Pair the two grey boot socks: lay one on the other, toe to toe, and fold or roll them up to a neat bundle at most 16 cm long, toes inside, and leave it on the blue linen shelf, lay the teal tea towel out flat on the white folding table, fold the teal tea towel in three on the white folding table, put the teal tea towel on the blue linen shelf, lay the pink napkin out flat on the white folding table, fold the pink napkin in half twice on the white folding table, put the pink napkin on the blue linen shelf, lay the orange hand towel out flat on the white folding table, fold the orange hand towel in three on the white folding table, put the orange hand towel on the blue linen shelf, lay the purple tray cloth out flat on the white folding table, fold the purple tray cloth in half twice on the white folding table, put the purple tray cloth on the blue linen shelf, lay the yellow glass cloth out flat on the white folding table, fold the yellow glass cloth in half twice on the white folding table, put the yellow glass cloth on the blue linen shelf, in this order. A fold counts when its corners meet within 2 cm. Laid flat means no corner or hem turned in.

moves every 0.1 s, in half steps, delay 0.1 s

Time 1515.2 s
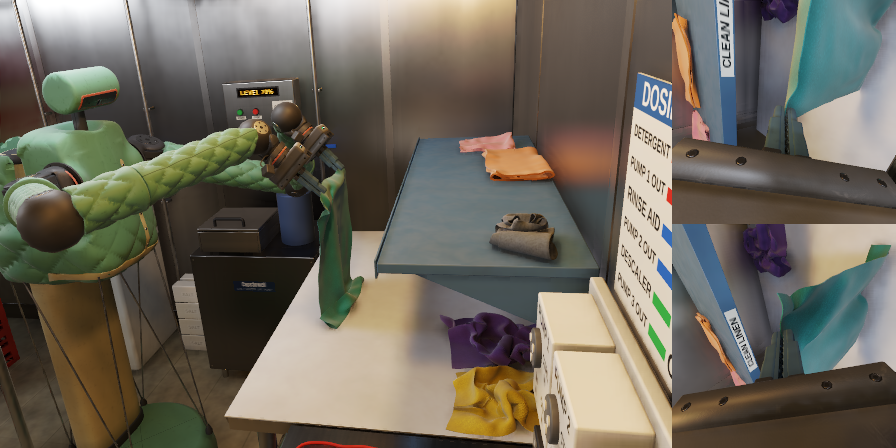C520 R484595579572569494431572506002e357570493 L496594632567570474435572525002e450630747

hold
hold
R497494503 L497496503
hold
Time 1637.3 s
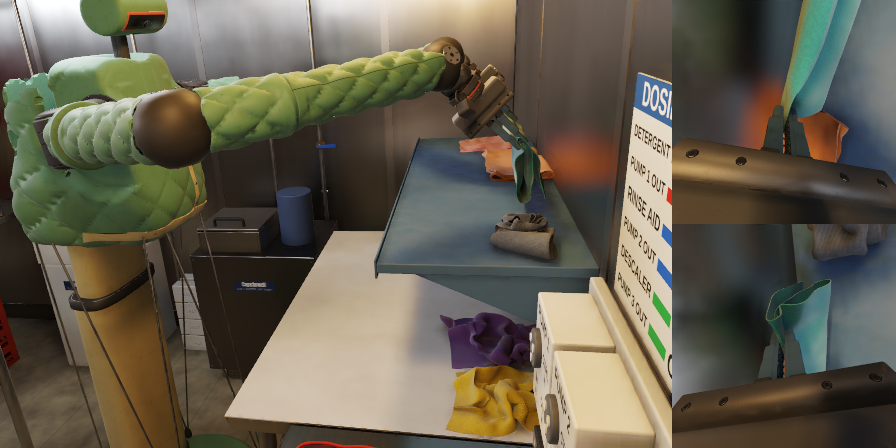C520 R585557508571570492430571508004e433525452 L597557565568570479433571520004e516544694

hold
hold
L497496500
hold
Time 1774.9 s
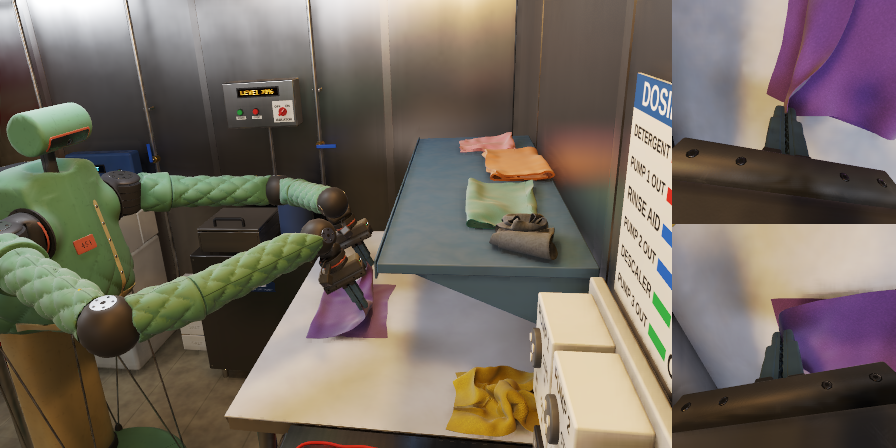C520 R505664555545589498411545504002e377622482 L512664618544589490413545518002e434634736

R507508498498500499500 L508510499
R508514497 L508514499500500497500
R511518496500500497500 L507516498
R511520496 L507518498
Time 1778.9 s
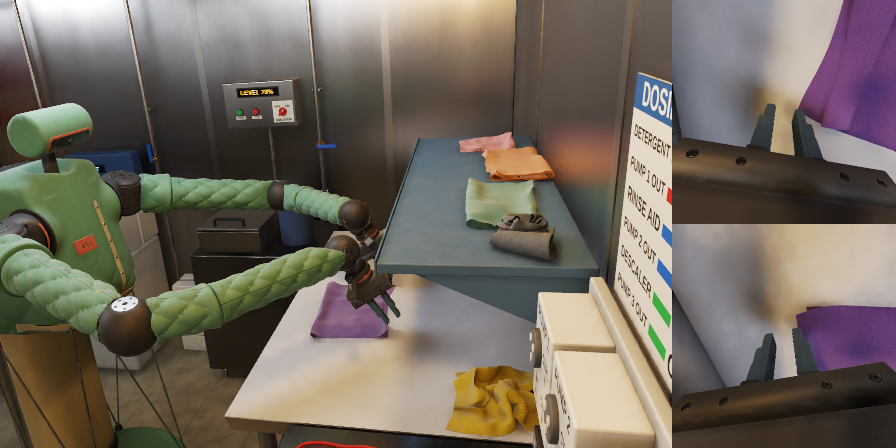C520 R523672553553585498415553503022e383627489 L531672617551585489416552517022e435637730

R510486498501500496500 L510486498
R506490500500500497495 L504488498500500497495
hold
L498494499500500500500
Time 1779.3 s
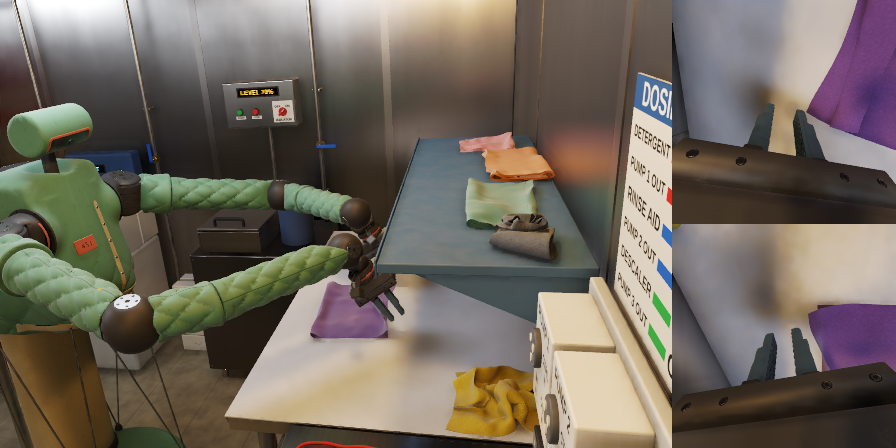C520 R525670552554584498416554503020e384626490 L533670616553584489418554517022e436636729

hold
hold
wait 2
R491490508502498501506 L489492501502502501506
R486484517502496504519 L479486503502506504519
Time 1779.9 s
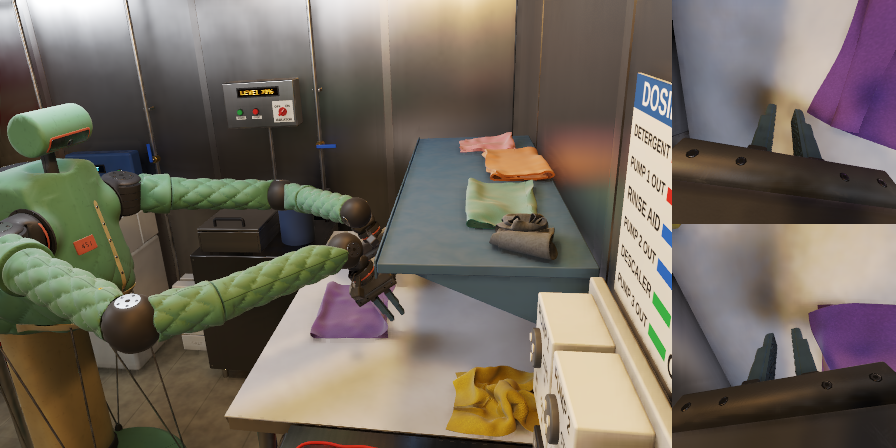C520 R525670552554584497416554503020e384626491 L533670616553584489418554517020e436636729

R478478529501496508500 L469478505500510506500
R473476538499494510526 L462474507502512507523
R471476541499492510500 L460476510503514508500
R473482535501494511507 L461482509502514510507
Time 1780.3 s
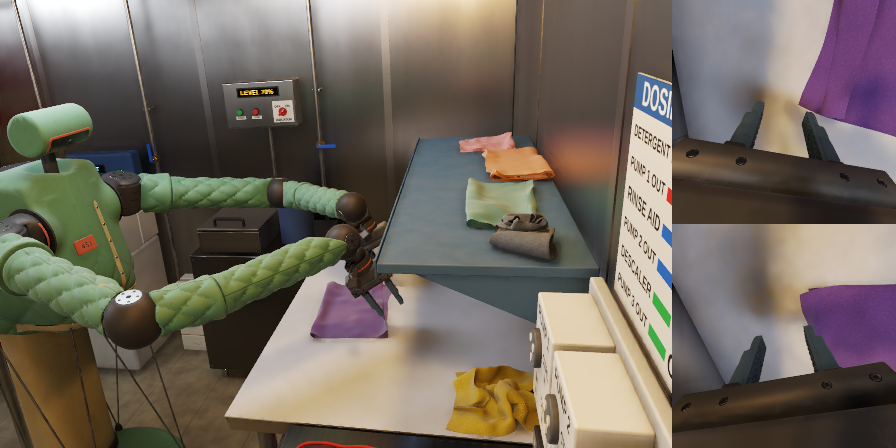C520 R521667558550587500413550501050e385624492 L527667618549586486417551523050e435635733

R477490533501496508500 L465492501503512508500
R481498531500496506506 L467500496502512507506e502500494
R484504534500496506500 L467506490502512507500
R486506535499496504505 L465508489503512505505
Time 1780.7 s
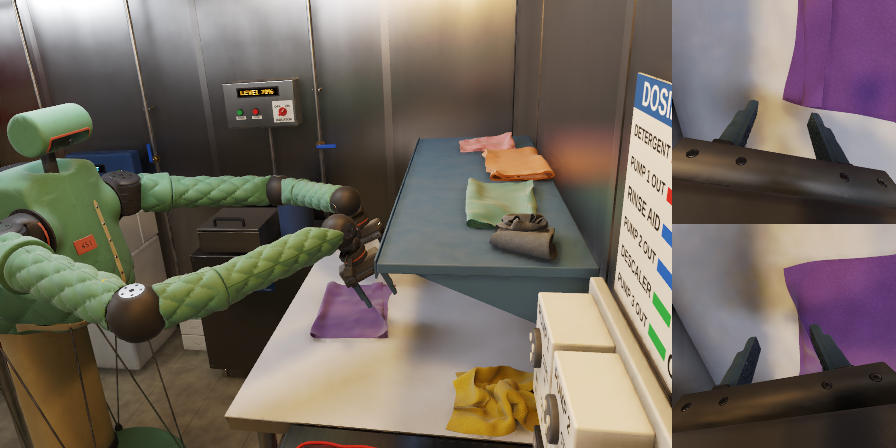C520 R517665566544590501410544497063e387622494 L520665618542589484417545532063e434633736

R487510534500498503500 L468512486503510505500
R488512526500498503500 L472512487502510504500
R492514519500498503500 L479512487500508503500
R494514513 L488510492502504501500
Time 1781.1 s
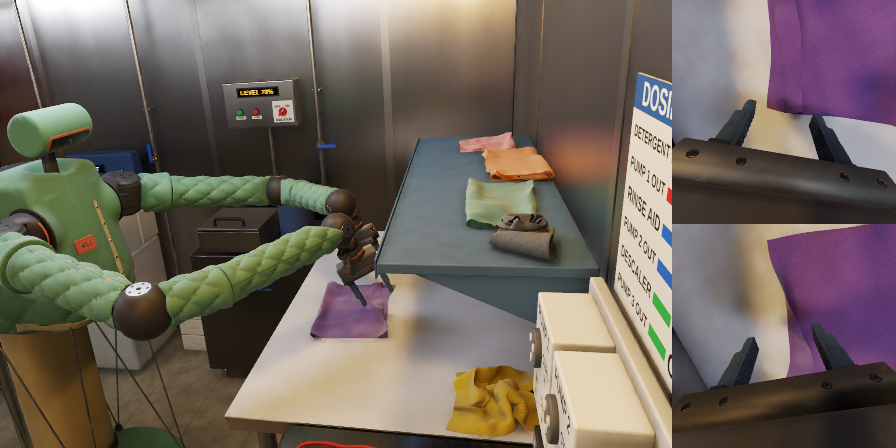C520 R514668573542591502409542495068e389623497 L514668616537591482418542539068e433634736

R495516506 L494510495502502501500
R497518500500500500505 L498512496500500500505
R501518498 L500514497500500500500
R502518501 L501516498
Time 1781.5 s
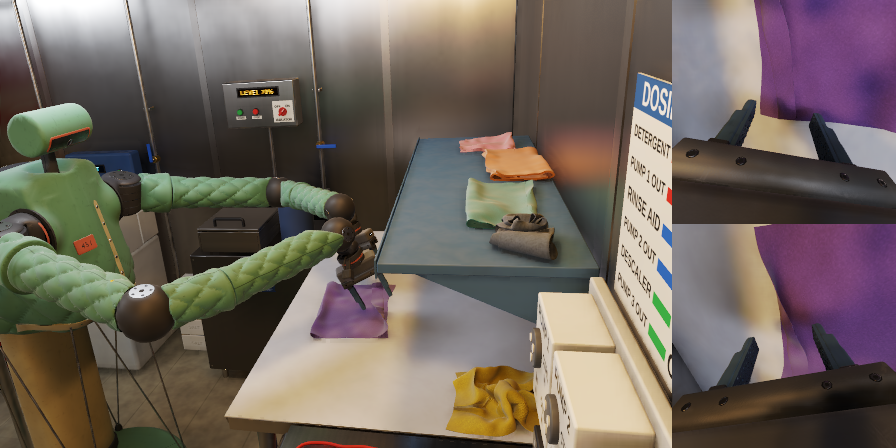C520 R514672575541591502409541495070e389625498 L513671615536591482418541541068e433636736

R500514500500500500497 L500510497
R503510497 L497504497500500500497
R507502495 L497500497
R510496495
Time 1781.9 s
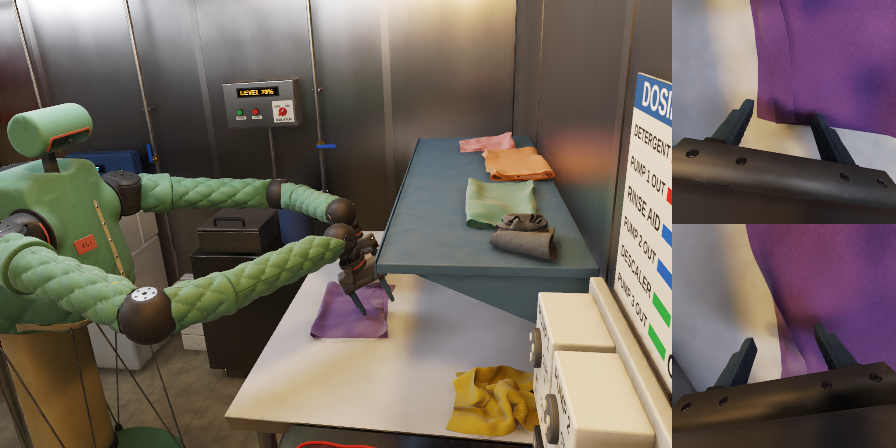C520 R515676575541591502409541495070e389627499 L513674615536591482418540541073e433637736

R515494495
R522494493
R528496492
R532496493
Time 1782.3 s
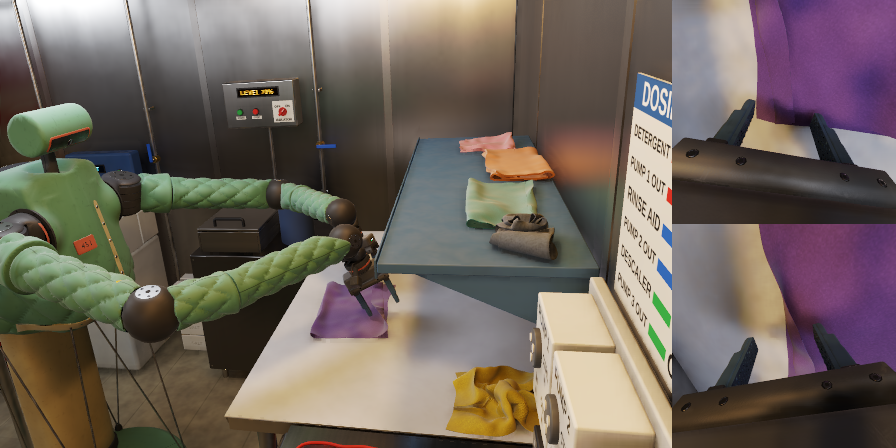C520 R519676574541591502409541495070e391627501 L513675615536591482418540541070e433637736

R531496492
R529496491
R525496492
R521496494
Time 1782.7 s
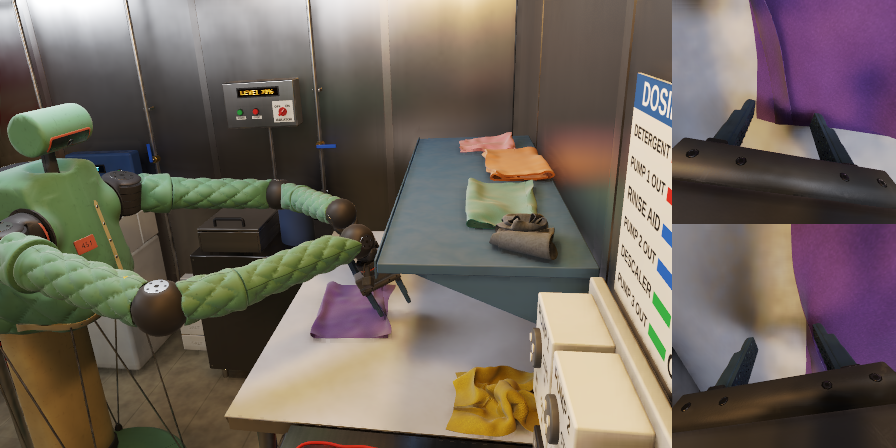C520 R526676572541591502409541495070e394626506 L513675615536591482418540541070e433637736

R515494492
R510494495
hold
R500498500
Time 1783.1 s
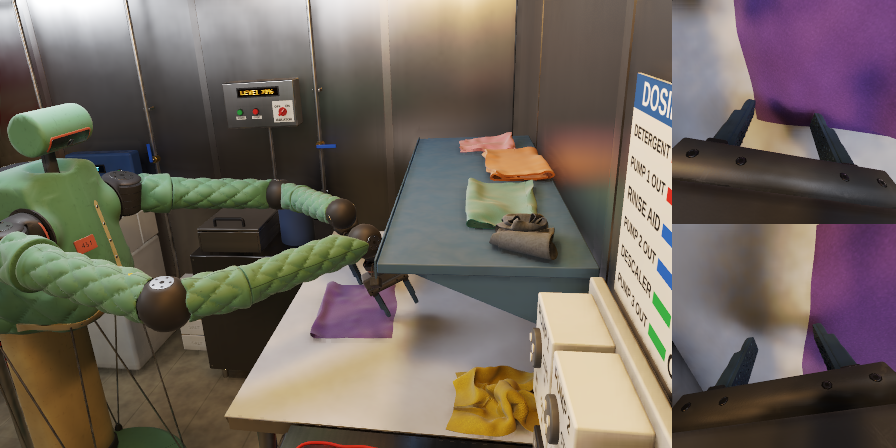C520 R530676571541591502409541495070e395626509 L513675615536591482418540541070e433637736

hold
hold
R495486496 L498488499
R497474495 L498480499
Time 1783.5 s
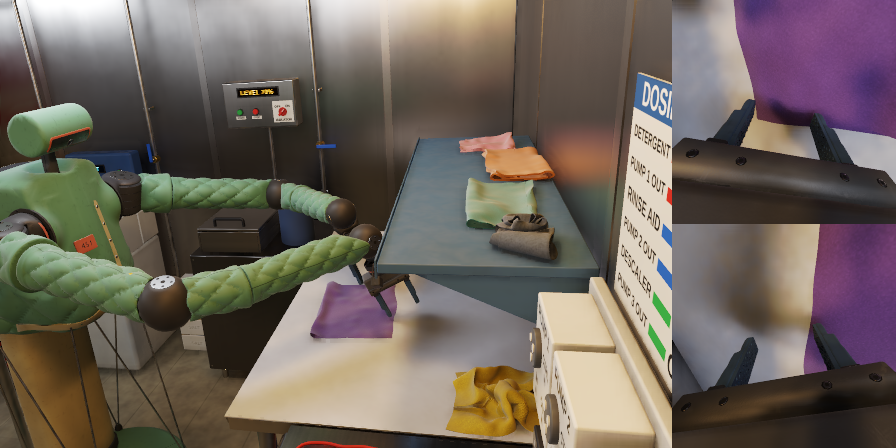C520 R531676571541591502409541495070e396626510 L513675615536591482418540541070e433637736

R498466493 L497474497
R494466492500500500496 L494472498500500500504
R483468483501502498500 L494474498502500501500
R468474473501502498486 L492476494502502504500
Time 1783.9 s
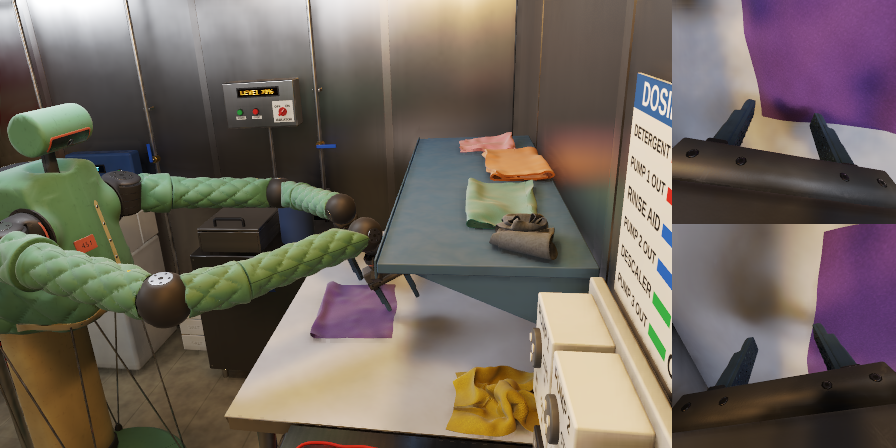C520 R531670570541591502409541495070e395623508 L513670614536591482418540541070e434636735

R453478457501504496500 L488476490503504505500
R438478447501506493488 L483476489505506510500
R431480439501508493500 L480478486507506511500
R430480435501508493490 L479480485507506511505
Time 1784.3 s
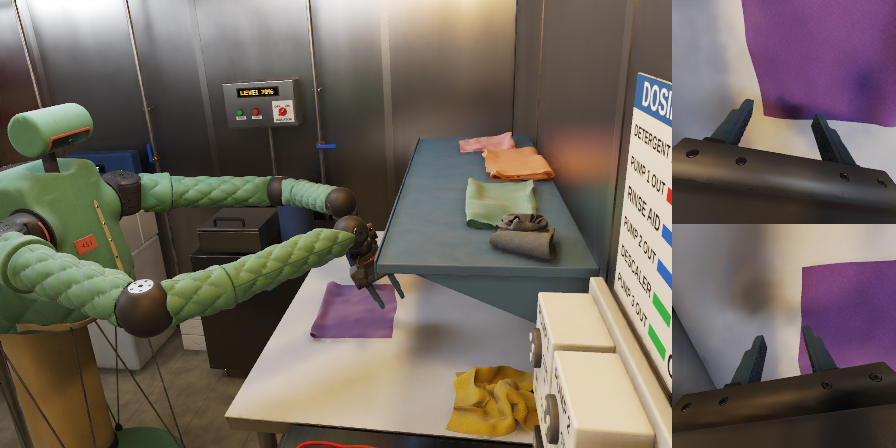C520 R521666562544590501410544498044e388622495 L511666613531593483418536544074e435633733

R431480439500508494500 L482482484507506511500e513488466
R438482447500506494496 L486486488505506510500
R454486461501504496500 L489490491503504508500
R471492470500504497500 L491492492503502505500
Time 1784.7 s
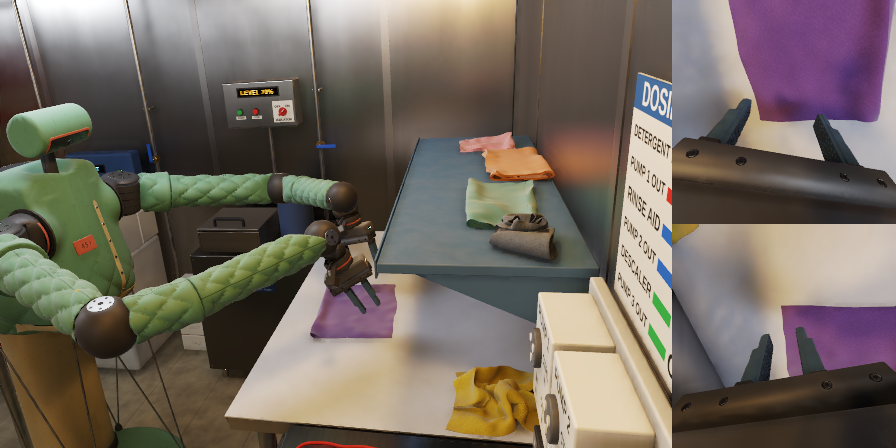C520 R507662549549587499413549503030e375621479 L508663610523596486417527549079e437630729

R485496487
L497496500500502500504
R497496500
L497496500500500500500
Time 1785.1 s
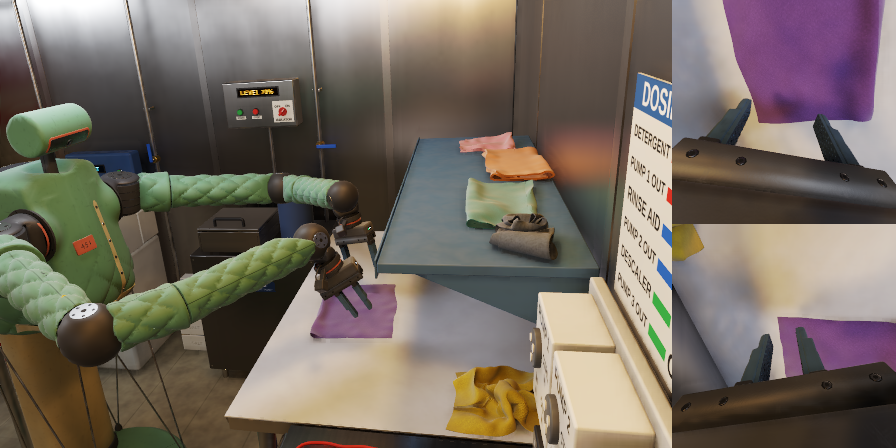C520 R504661545550587498413550504030e371621475 L507662609521597487418525551079e438629727

L497496497500500500497
hold
hold
hold
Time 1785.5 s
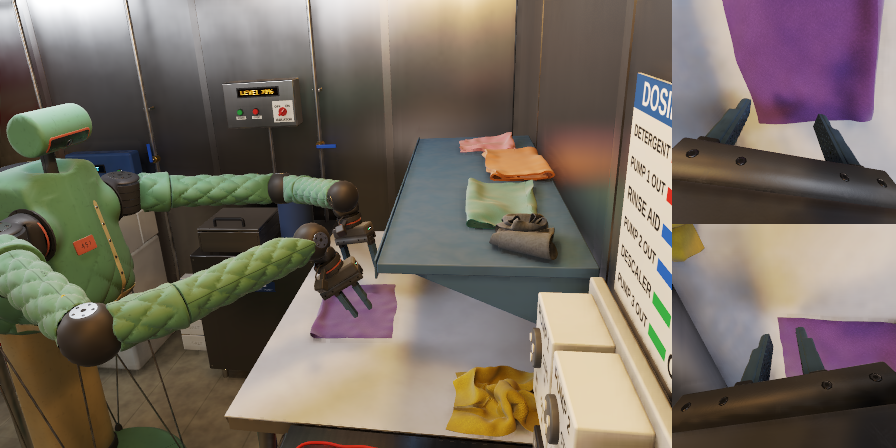C520 R504661545550587498413550504030e371621475 L507662609521597487418525551080e438630727

hold
hold
R499496502 L497498503
hold
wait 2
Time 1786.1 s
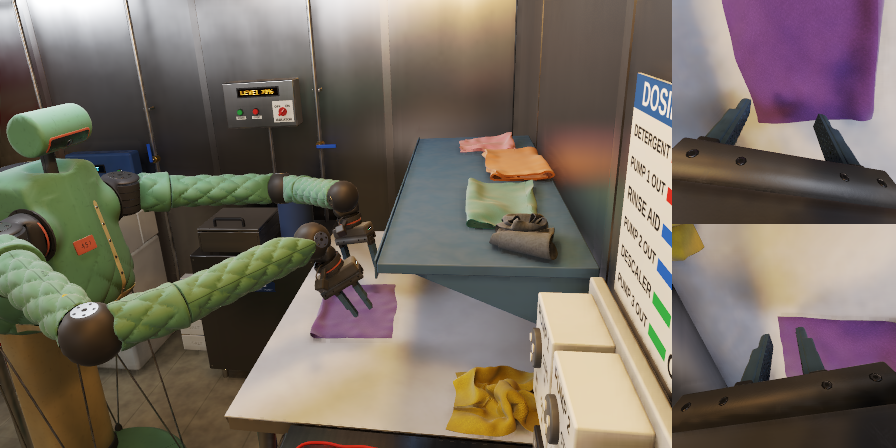C520 R504661545550587498413550504030e371621475 L507662609521597487418525551080e437630728

R488496498501500498503 L495496496502502501505
R477496496500502497492 L494498492502508501500
R464494493500502494500 L493498486503514503500
R454492492501502493482 L491498482503520505505
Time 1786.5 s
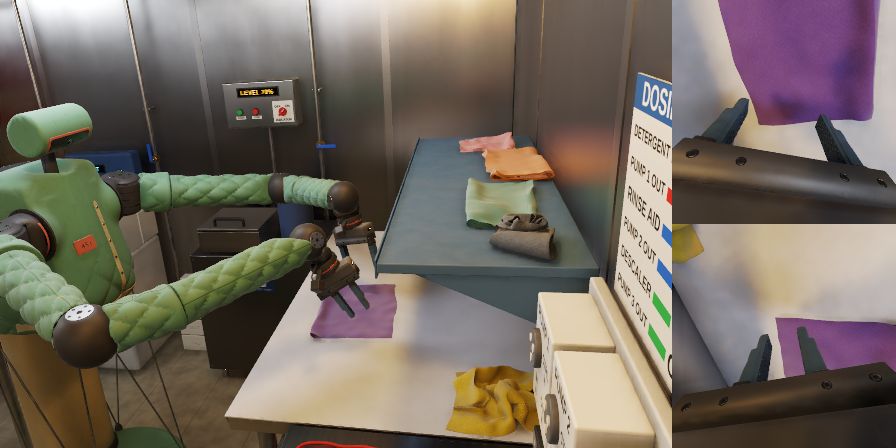C520 R501661545551586497414551505029e370622473 L506663608519597487420523555085e438630727

R445494487499504492500 L488500477505526507500
R437496488499504492494 L488502474506530505505
R433496490499504492500 L489504472506532505500
R429494487501504490500 L488504471508534506504
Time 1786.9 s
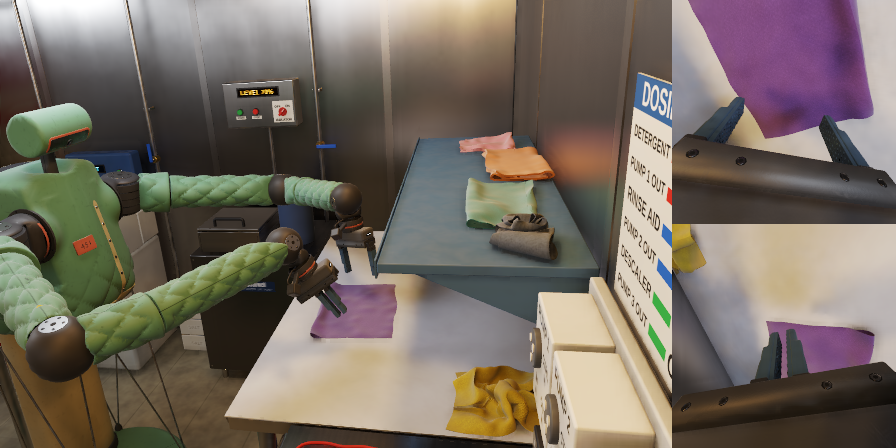C520 R489660542556582496418557507008e361623466 L505663603512598487431518571095e439629722

R429496487499504489500 L488504471508534506500
R431496488498504490492 L486504470507536504500
R440496493498502493500 L488506477506532502500
R450496497500502494500 L490506481506528502500e508496460
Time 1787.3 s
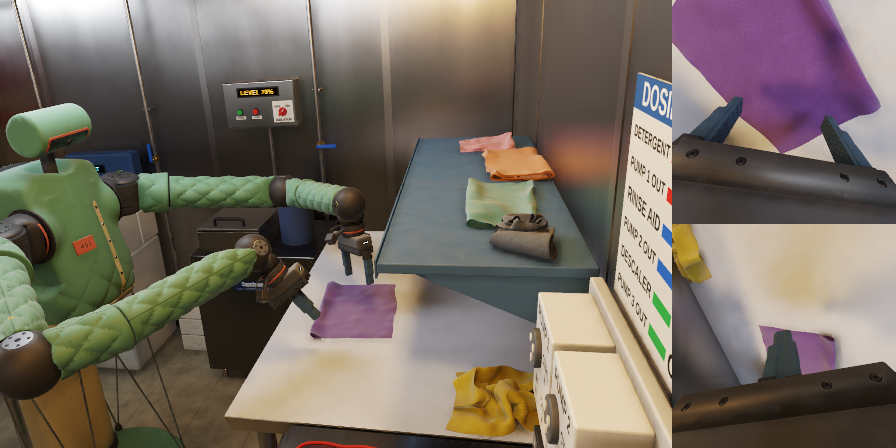C520 R474660540562578493423563508000e350624457 L502665597505599491452511587099e441629714

R457498498501502496500 L492506485506526502500
R460498497501500496500 L492506485505528504504
R464498496498500496500e479502487 L490508484504528501500
R464500496498500496500 L490508484504528501500
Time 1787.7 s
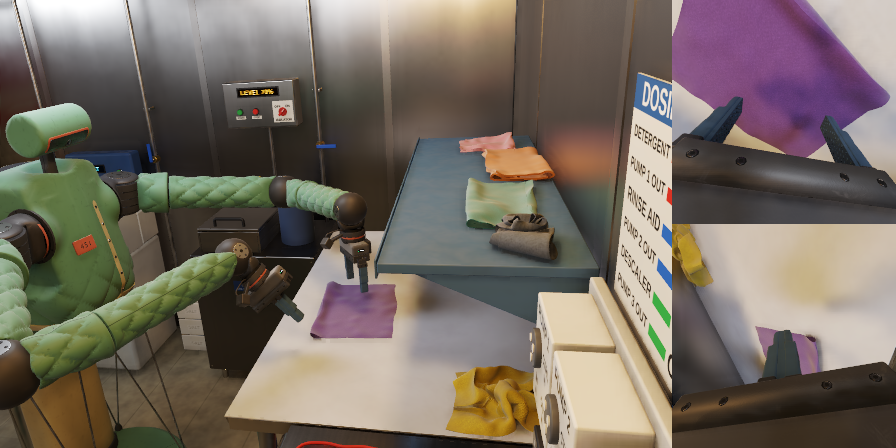C520 R465660538565575493425566509000e342625453 L501667593501600494471506595103e442628709

R467502496 L492508485504526501497
R470504498500500497500 L493508484504526501500
R473504498500500497500 L493510484504526501500
R476504498500500497500 L495512488503524500500
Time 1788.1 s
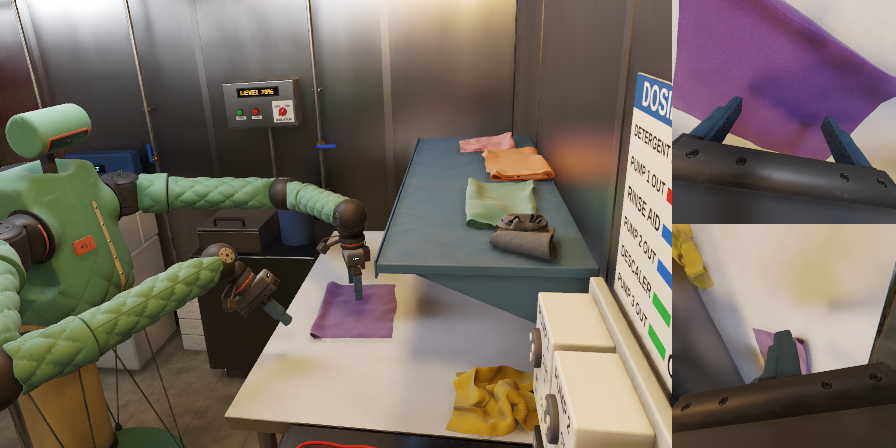C520 R458661537567574493427568509000e336626449 L499670589500600498491502600100e443628704

R477504499500500497500 L495514490503520500500
R479502500500500497500 L495514493503516500500
R486500498 L495516496501512498500
R490500499 L497518497501508498500
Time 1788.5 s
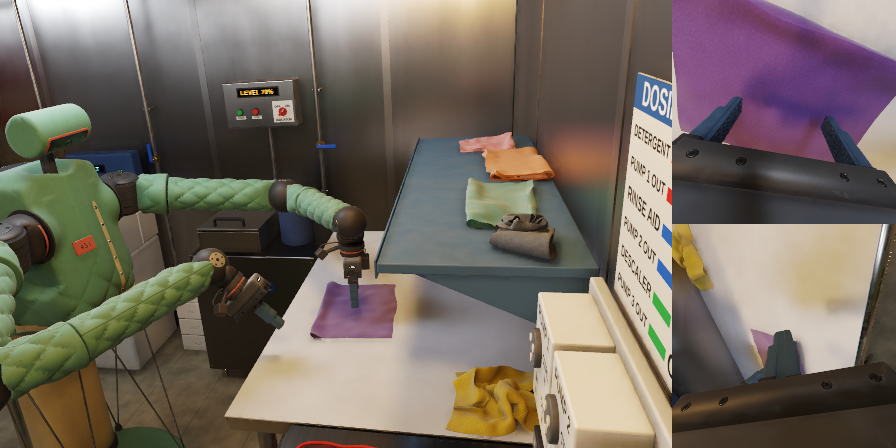C520 R454662536569572493428569509000e332627448 L499673586499600500505500600100e443629700

L497520500500504500500
L497522500e500510484
L497520503
L497514503
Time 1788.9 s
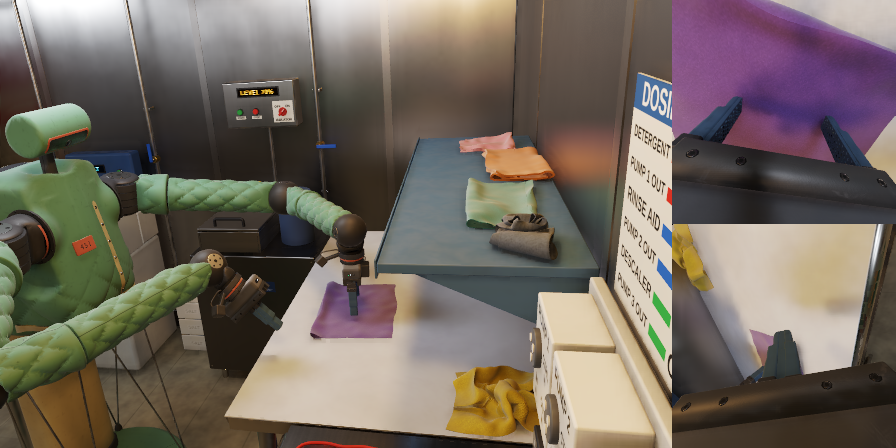C520 R453663536569572493428569509000e331627447 L498678586500600500508500600100e443630700

L497508503
L499500502
hold
hold
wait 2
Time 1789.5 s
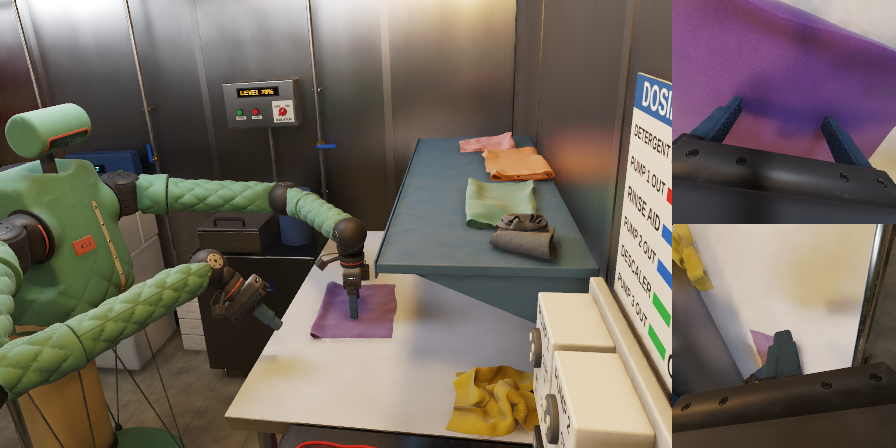C520 R453663536569572493428569509000e331627447 L498680586500600500508500600100e443631700

R499496504
L499498504
R499496504
hold
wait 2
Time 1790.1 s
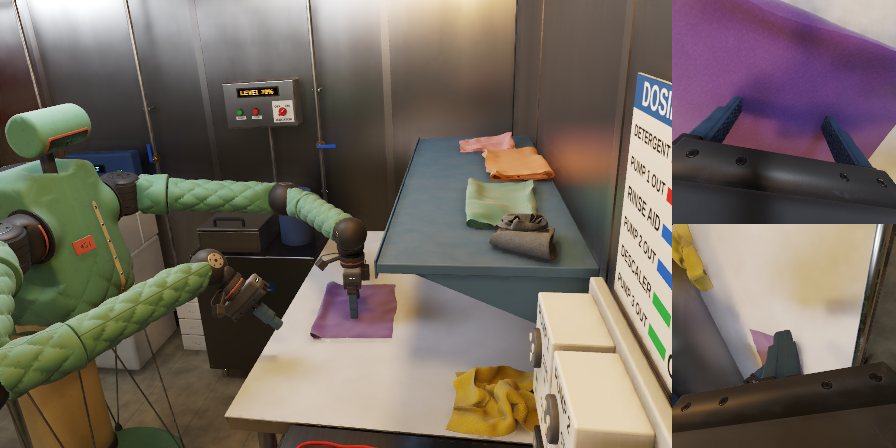C520 R453662536569572493428569509000e331627447 L498680586500600500508500600100e443631700

hold
L499500502
L499502502
L497504503
L499504504
L500504503
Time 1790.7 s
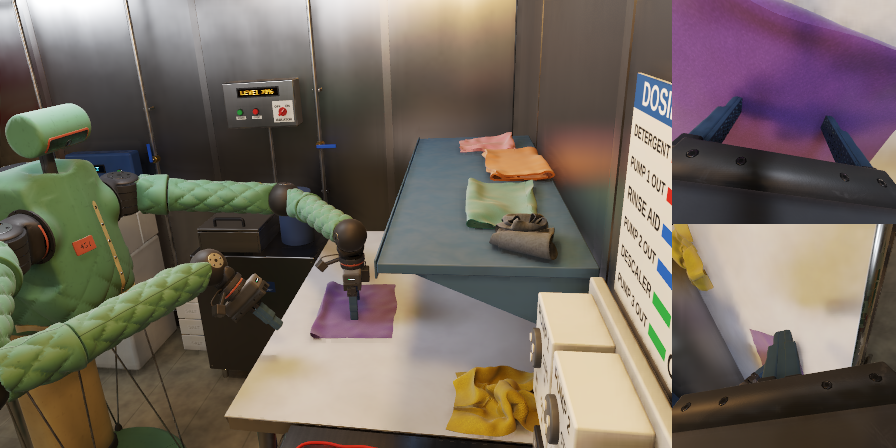C520 R453662536569572493428569509000e331627447 L498682586500600500508500600100e443632700

L499504502
hold
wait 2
L497504503500498500500
L497504503500496500500
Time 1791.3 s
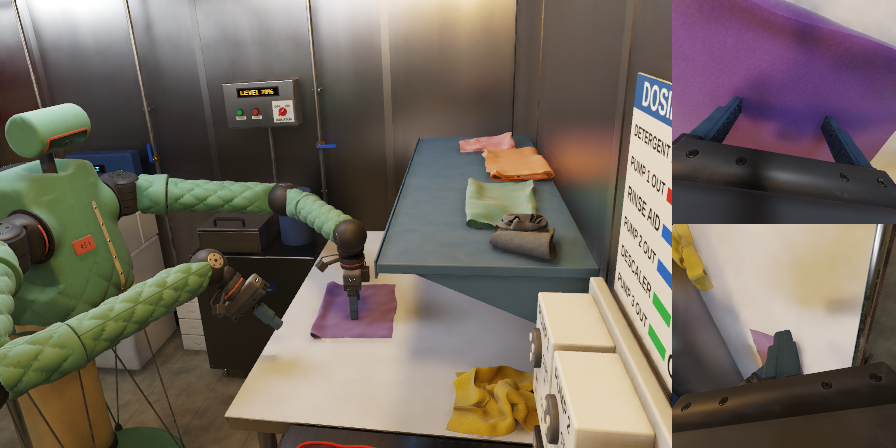C520 R453662536569572493428569509000e331627447 L498682586500600500508500600100e443632700

L499504502500494500500
L499502502500494500500
L497502503500492500500
L497504503500490500500
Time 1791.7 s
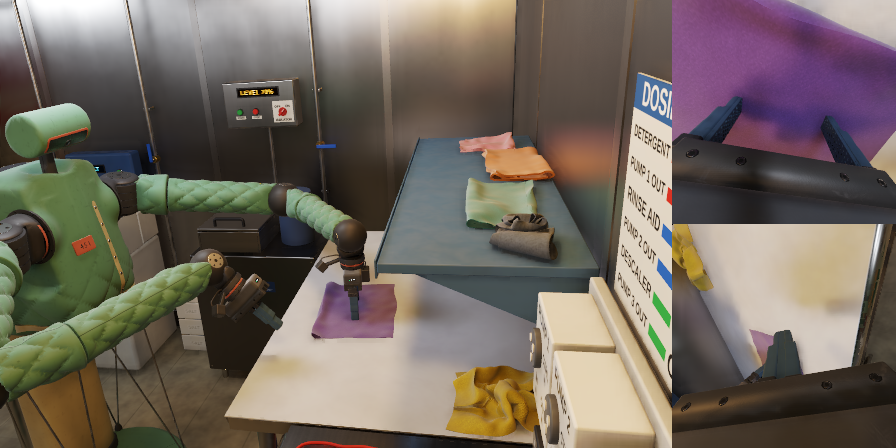C520 R453662536569572493428569509000e331627447 L498682586500600500504500600100e443632700

L497504503500490500500
L497502503500488500500
L497502503500488500500
L497504503500486500500
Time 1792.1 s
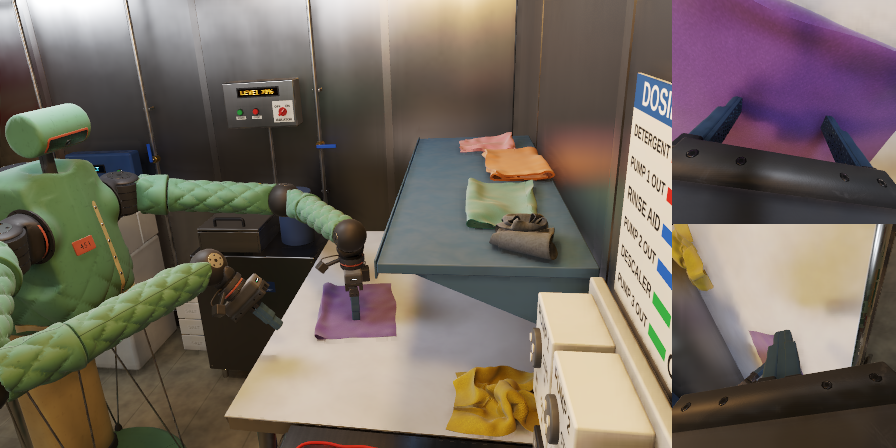C520 R453662536569572493428569509000e331627447 L498682586500600500497500600100e443633700

L496504505500486500500
L496504505500484500500
L497504503500484500500
L497504503500484500500
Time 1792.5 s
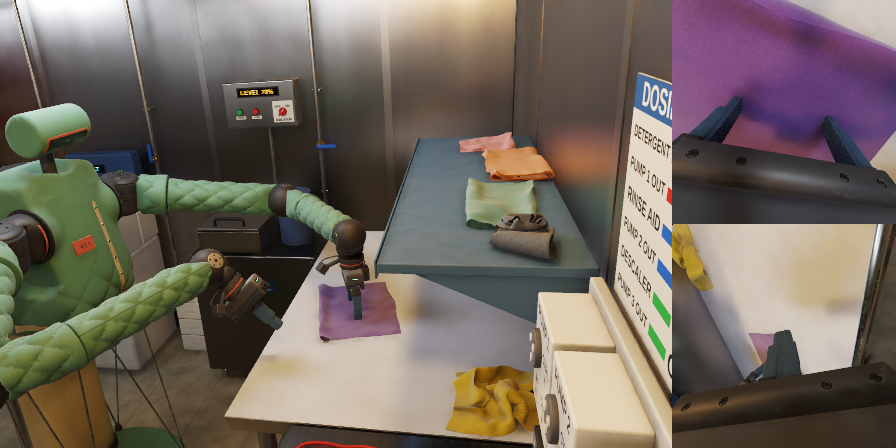C520 R453662536569572493428569509000e331627447 L498682586500600500487500599100e443633700

L496504505500484500500
L496504505500482500500
L497504503500482500500
L497504503500482500500
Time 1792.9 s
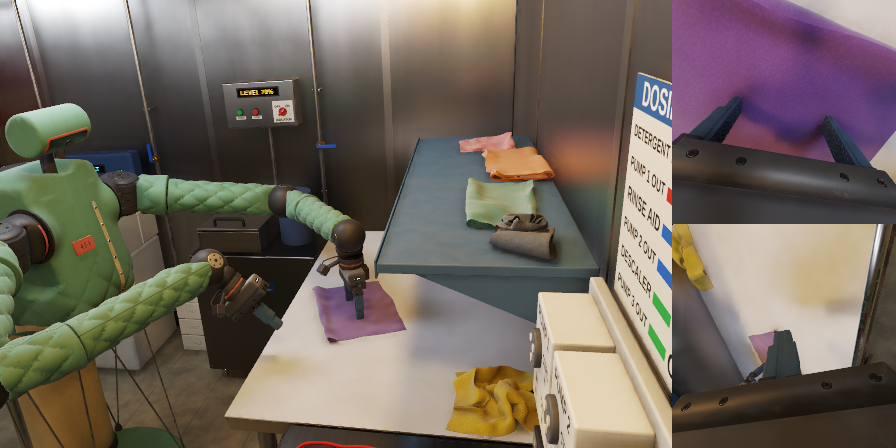C520 R453662536569572493428569509000e331627447 L498682586500600500475500597100e443634700

L495504503499482502500
L495504503499482502500
L497504503500482500500
L497504503500482500500
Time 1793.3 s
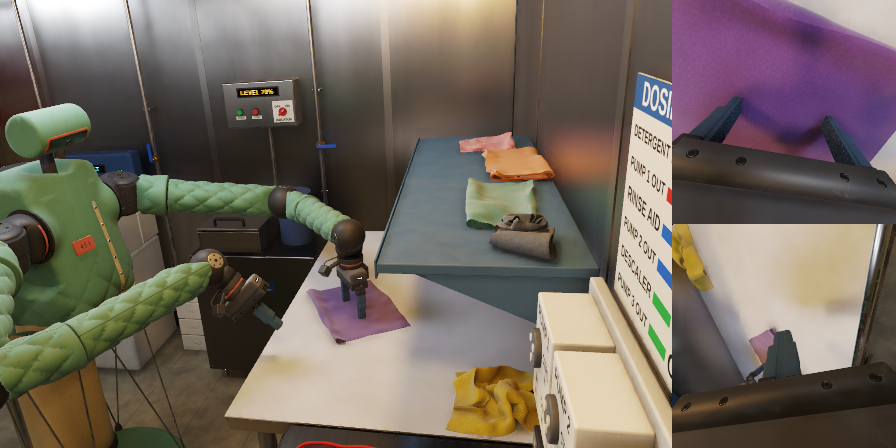C520 R453662536569572493428569509000e331627447 L497682586500600500463500593100e443635700

L497504503500482500500
L496504505500482500500
L496504505500482500500
L497504503500482500500
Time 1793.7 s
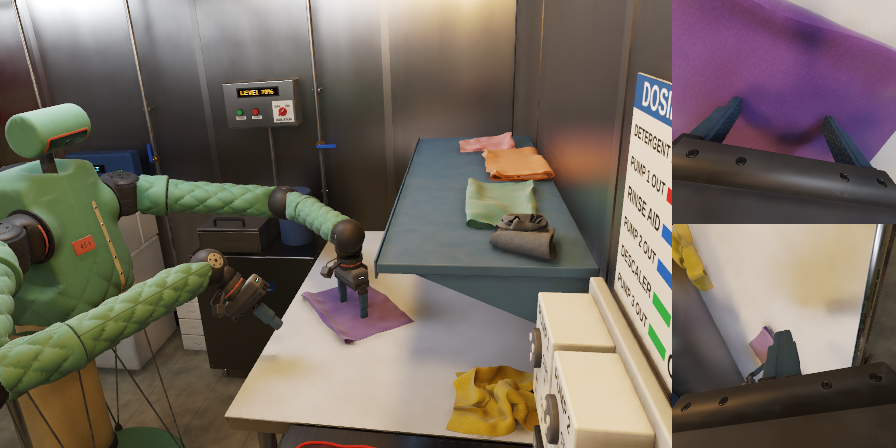C520 R453662536569572493428569509000e331627447 L497682586500600500451500587100e442635701

L497504503500484500500
L497504503500484500500
L497504503500484500500
L496504505500484500500
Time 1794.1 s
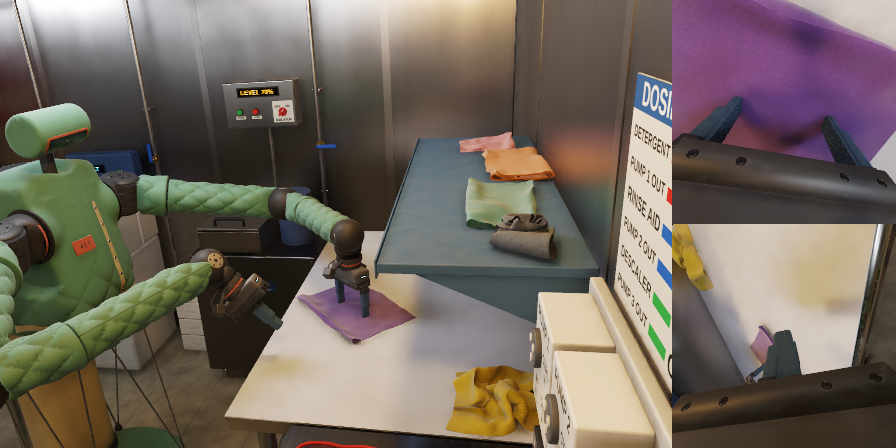C520 R453662536569572493428569509000e331627447 L497682586500600500441500581100e442636701

L496502505500484500500
L496504505500486500500
L495504503500486500500
L495502503500484500500
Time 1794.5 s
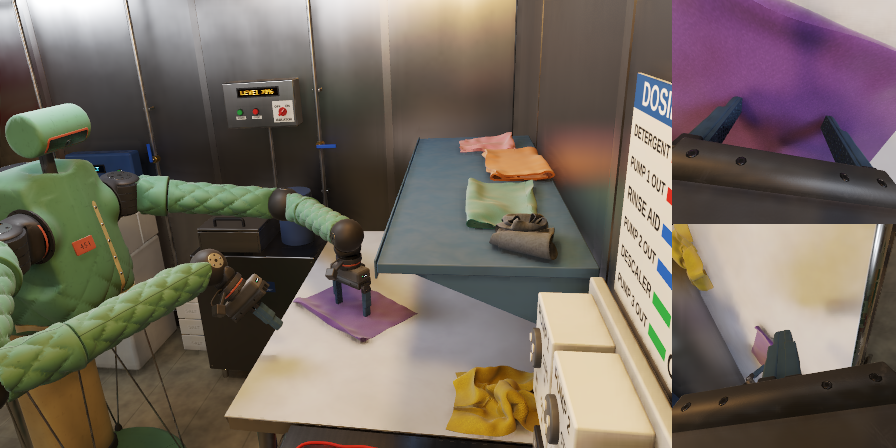C520 R453662536569572493428569509000e331627447 L497682587500600500432500574100e442637701

L495504503500484500500
L495504503499484502500
L495504503499482502500
L493504505500482500500
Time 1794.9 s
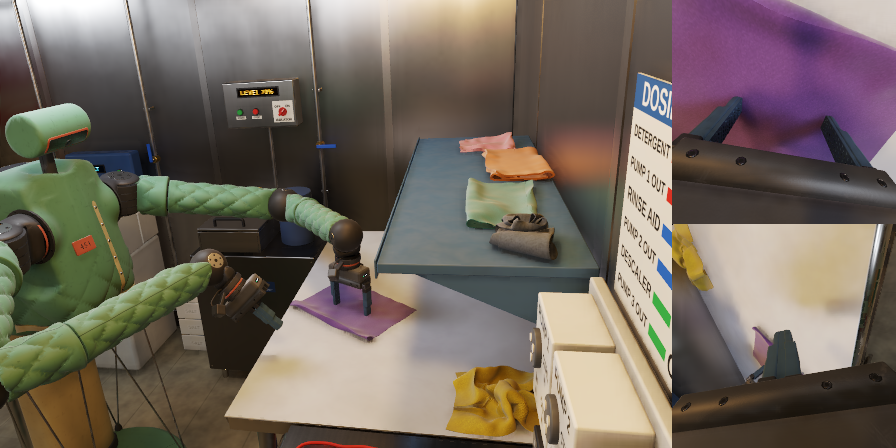C520 R453662536569572493428569509000e331627447 L496682587500600500424500566100e442638701

L493504505500482500500
L495504503500482500500
L495504503500482500500
L493504505500482500500
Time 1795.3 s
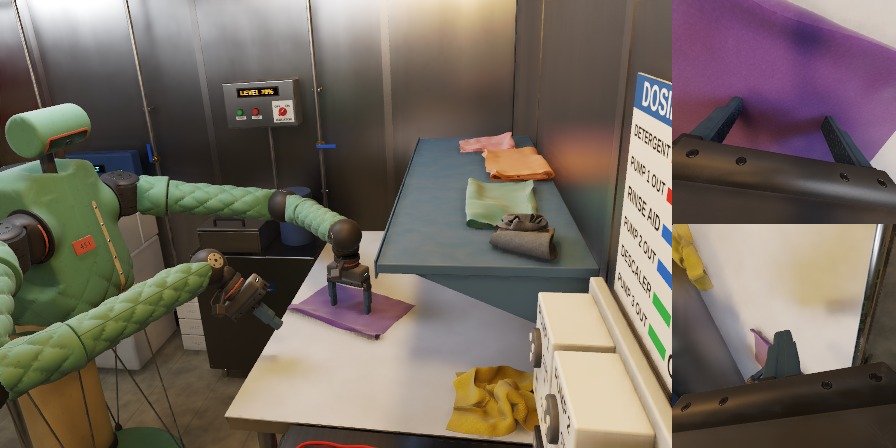C520 R453662536569572493428569509000e331627447 L495682587500600500416500555100e442638701

L493504505500482500500
L495504503500482500500
L495504503500482500500
L495504503500482500500
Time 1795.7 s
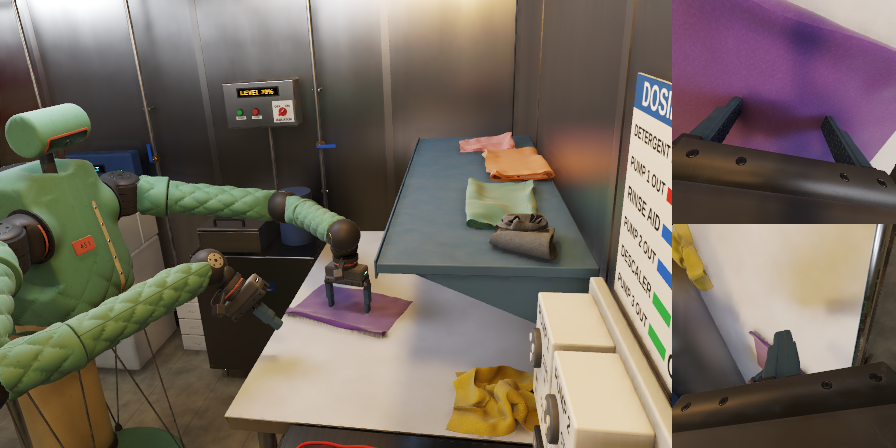C520 R453662536569572493428569509000e331627447 L494682587500600500410500544100e442639702

L493504505500482500500
L492504503500484500500
L492504503500484500500
L493504502500484500500
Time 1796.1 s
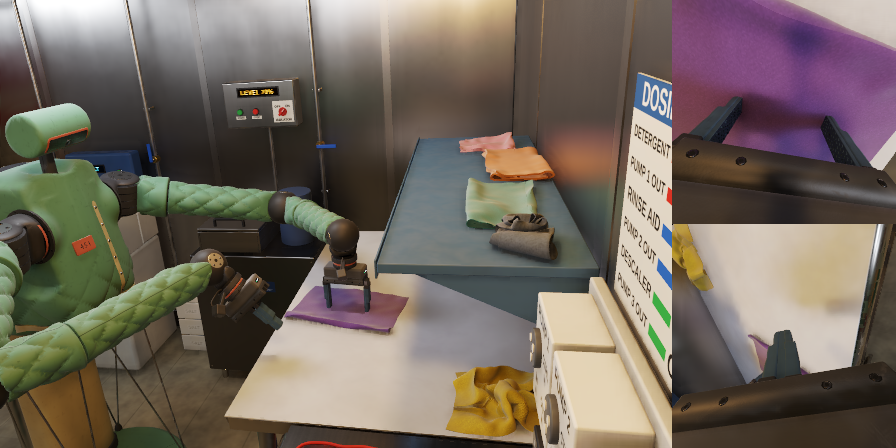C520 R453662536569572493428569509000e331627447 L493682587500600500405500532100e441640702

L495504503500486500500
L495504503500486500500
L493504505500486500500
L495504503500486500500
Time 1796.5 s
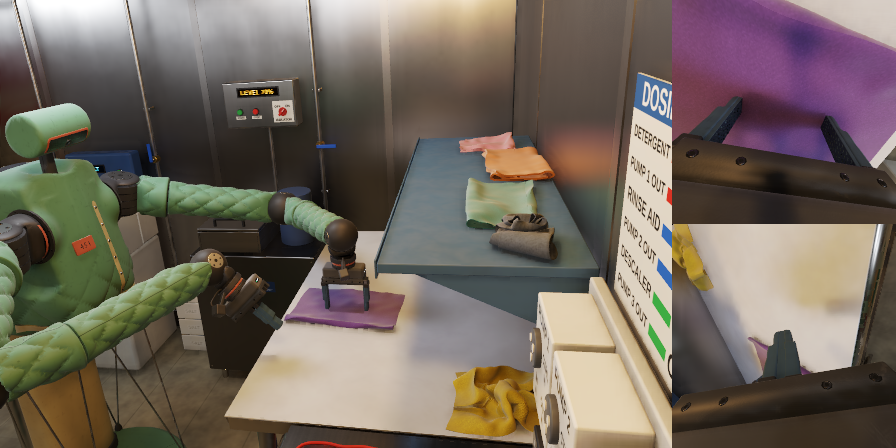C520 R453662536569572493428569509000e331627447 L493682588500600500402500522100e441641703

L495504503500488500500
L495504503500490500500
L495504503500490500500
L495504503500492500500
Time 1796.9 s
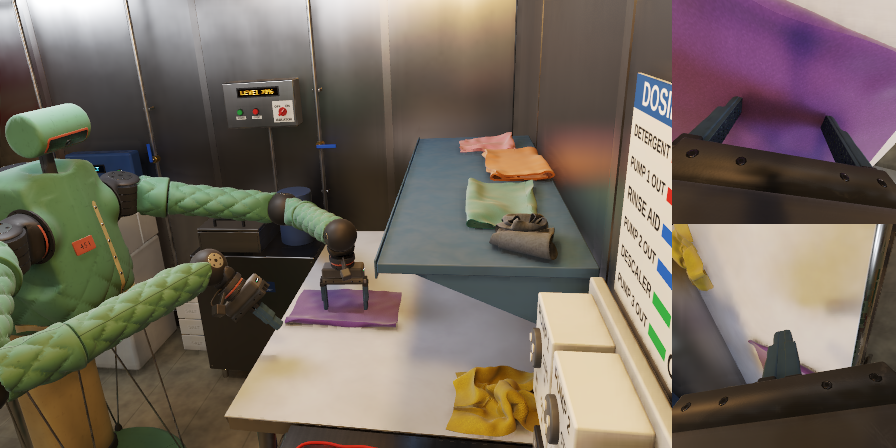C520 R453662536569572493428569509000e331627447 L492682588500600500401500513100e441642703

L496504502498492499500
L496504502
L496504502500496500500
hold
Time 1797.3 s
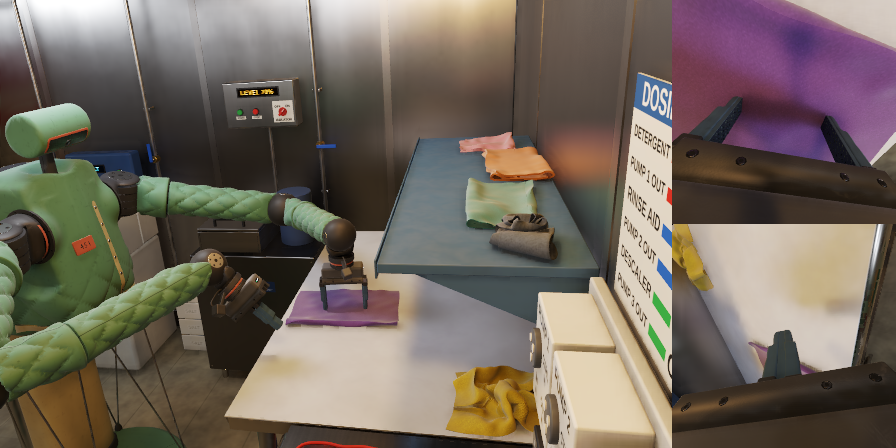C520 R453662536569572493428569509000e331627447 L492682588500600500400500508100e441642703

L496504502500498500500
hold
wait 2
L496502502
L493504502500502500500
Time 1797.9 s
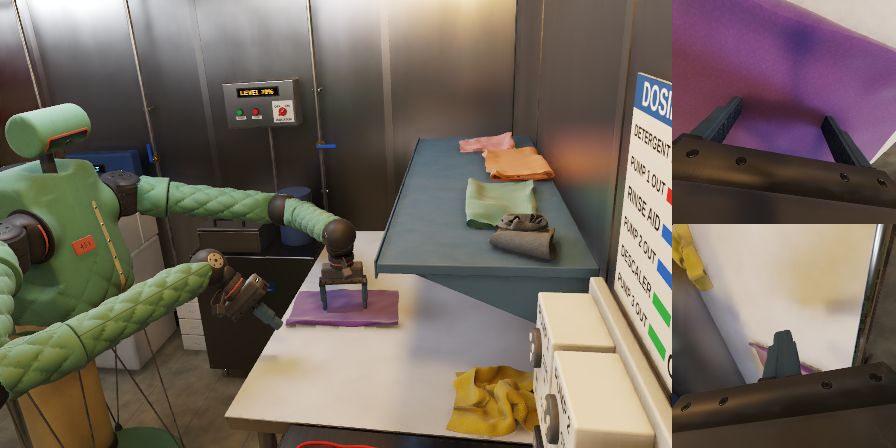C520 R453662536569572493428569509000e331627447 L491682588500600500400500506100e441642703

L486504504500504500500
L482504506500506500500
L479504506500506500500
L479504506500506500500
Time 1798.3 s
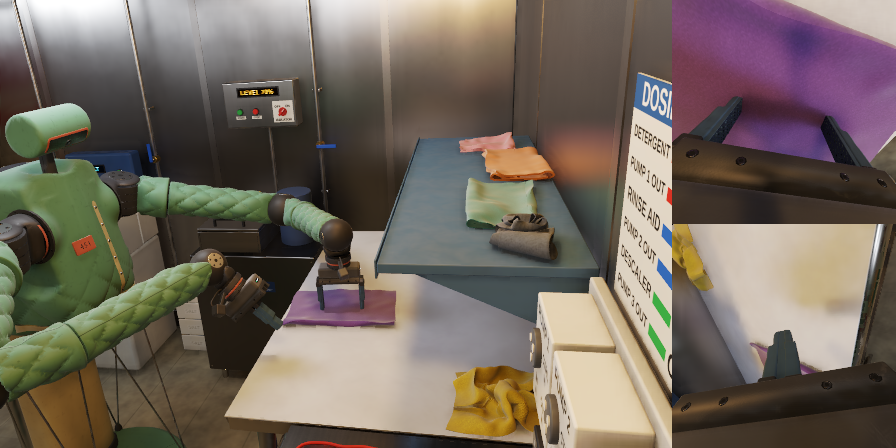C520 R453662536569572493428569509000e331627447 L489682589500600500400500509100e440643705

L479504506500508500500
L478504507500508500500
L479504506500506500500
L480504504500506500500
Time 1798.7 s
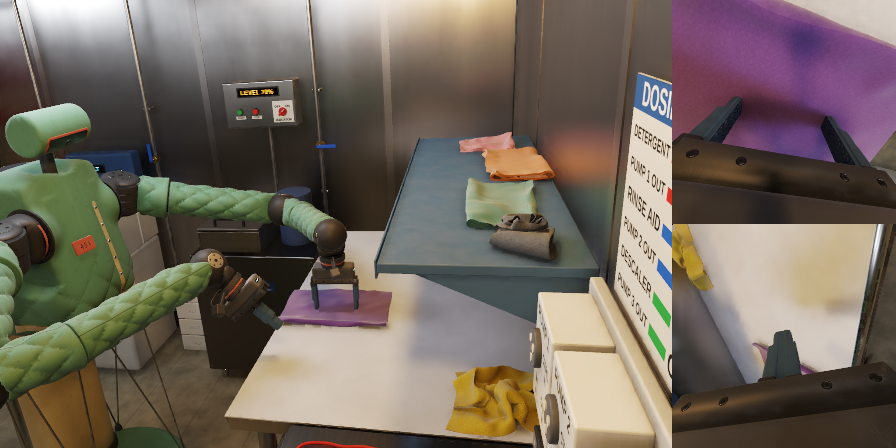C520 R453662536569572493428569509000e331627447 L485682589500600500401500514100e440643707

L485504505
L489504504500504500500
hold
hold
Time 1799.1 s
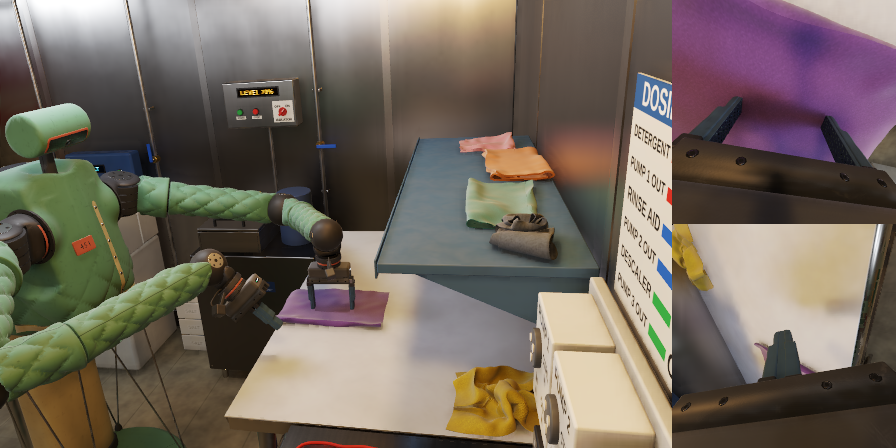C520 R453662536569572493428569509000e331627447 L483682590500600500402500517100e440644708

hold
R500496513498500499514 L496494502
R500496521497498497510 L497484500
R498496530 L499472502
R494494535500498497505 L497466503498500499503
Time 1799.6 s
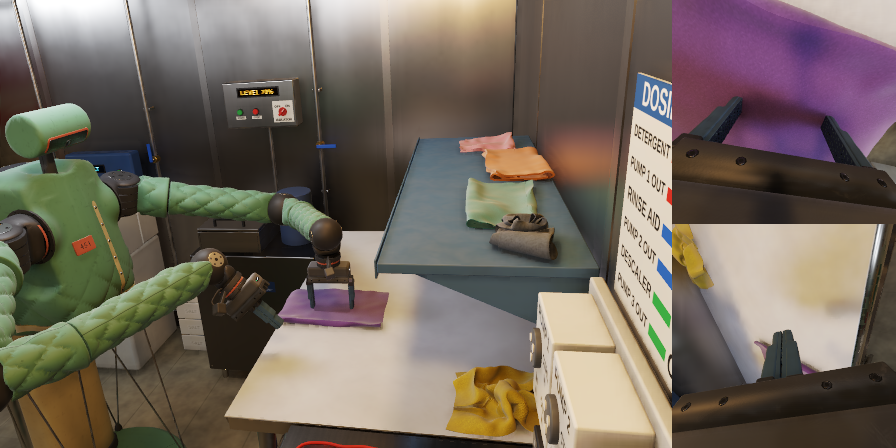C520 R454662538569572492429570508011e332627448 L483680590500600500402500518100e440643708

R491494535500498497500 L495466509498500496500
R491498535498498499507 L493468515499502492495
R490500539498498499500 L485470527497504485500
R490502539500498497506e525506514 L477472536496506480487
